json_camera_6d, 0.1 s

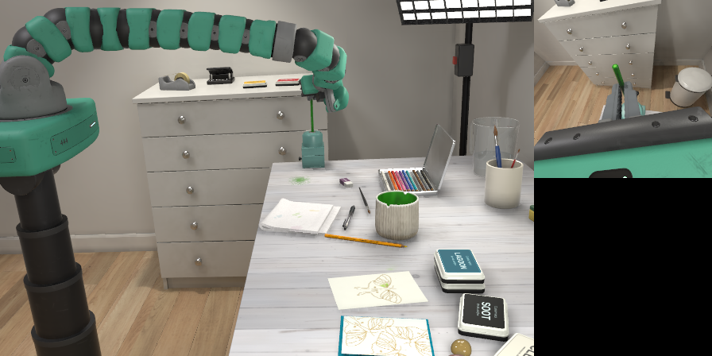R 134 -242 1628, -17 19 97, 97 -13 19, 7. Camera 519, -6 -94 -32
{"arm": {"position": [0.134, -0.242, 1.628], "rotation": [-0.164, -0.973, 0.161, 0.972, -0.133, 0.192], "gripper": 0.007}}

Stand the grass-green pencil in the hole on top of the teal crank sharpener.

{"arm": {"position": [0.134, -0.235, 1.629], "rotation": [-0.163, -0.973, 0.162, 0.973, -0.131, 0.190], "gripper": 0.000}}
